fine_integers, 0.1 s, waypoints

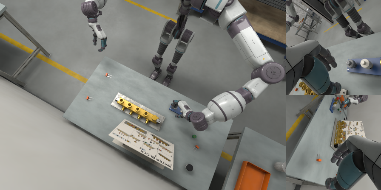R 524 -399 205, 50 -9 -86, 17 98 0, 48, tips 22 24 153, 30 92 155, 6 92 154. L 600 347 130, 25 -24 -94, 70 71 0, 46, tips 22 -25 153, 33 -91 155, 9 -91 155. Camera 925 260 1219, -26 -15 -95, -56 83 2
52414,-39851,20472,2287,26038,-625,4773,2151,2402,15323,2972,9222,15478,596,9207,15444,59997,34701,12952,10694,25948,-1858,4560,2162,-2500,15310,3319,-9100,15500,875,-9100,15478

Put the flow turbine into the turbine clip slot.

52402,-39780,20431,2300,26109,-579,4777,2159,2369,15327,2969,9201,15495,595,9202,15448,57748,36575,12493,10089,25572,-2156,4569,2109,-2419,15283,3320,-9094,15503,870,-9151,15473
